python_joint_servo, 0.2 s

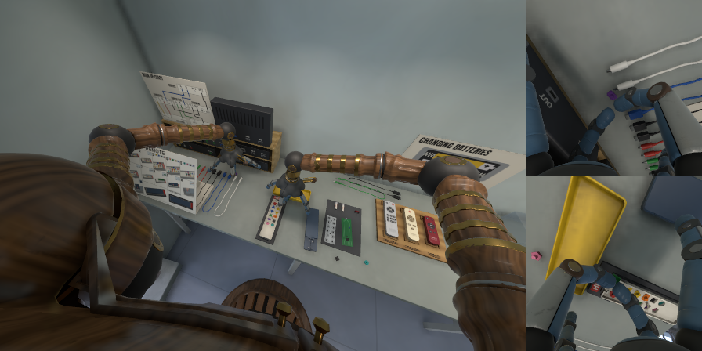R joints 15 80 -111 97 76 -70 -75, 584 71 57, 1 0 -100, -95 31 -1, 1, tips 0 -10 163, 121 0 174, 0 10 162, -121 0 174. L joints 60 79 -111 90 78 -69 60, 674 416 40, -1 0 -100, -91 -42 1, 7, tips 0 13 163, 146 0 157, 0 -13 163, -144 0 159. Torso joints 401. Base. Head 20 52. Camera 109 29 839, 58 21 -79, 34 -94 0
right.servo_j([0.258, 1.401, -1.940, 1.699, 1.331, -1.229, -1.314])
right.gripper.move(0.001)
right.move_thumb(0.000, -0.010, 0.163)
right.move_index(0.121, 0.000, 0.174)
right.move_middle(0.000, 0.010, 0.162)
right.move_ring(-0.121, 0.000, 0.174)
left.servo_j([1.045, 1.384, -1.940, 1.579, 1.368, -1.213, 1.039])
left.gripper.move(0.007)
left.move_thumb(0.000, 0.013, 0.163)
left.move_index(0.146, 0.000, 0.157)
left.move_middle(0.000, -0.013, 0.163)
left.move_ring(-0.144, 0.000, 0.159)
torso.move(0.401)
base.move(0.000, 0.000, 0.000)
head.move(0.349, 0.900)

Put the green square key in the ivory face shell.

right.servo_j([0.215, 1.390, -1.945, 1.748, 1.307, -1.243, -1.259])
right.gripper.move(0.000)
right.move_thumb(0.000, -0.008, 0.160)
right.move_index(0.122, 0.000, 0.174)
right.move_middle(0.000, 0.006, 0.159)
right.move_ring(-0.122, 0.000, 0.174)
left.servo_j([1.044, 1.382, -1.941, 1.577, 1.367, -1.211, 1.039])
left.move_ring(-0.146, 0.000, 0.158)
torso.move(0.402)
head.move(0.347, 0.900)
